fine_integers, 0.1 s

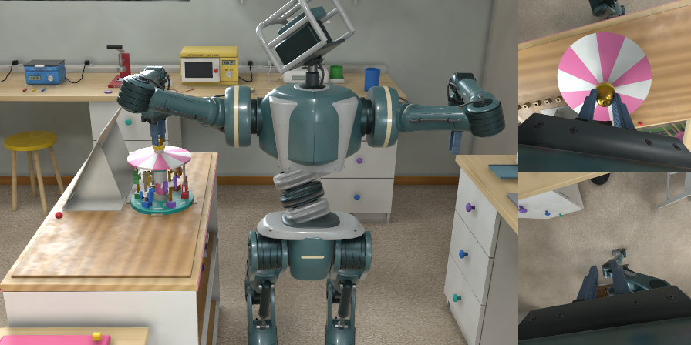R 123 -461 230, 0 0 -100, -100 -1 0, 24. L 197 475 229, 0 0 -100, -90 43 0, 27. Base. Camera -1696 159 887, 93 -1 -38, 0 -100 0
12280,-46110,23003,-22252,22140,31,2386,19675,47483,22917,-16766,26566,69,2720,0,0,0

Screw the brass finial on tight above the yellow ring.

12276,-46091,23027,-22252,22140,29,2386,19680,47478,22936,-9576,29979,166,2126,0,3,-1
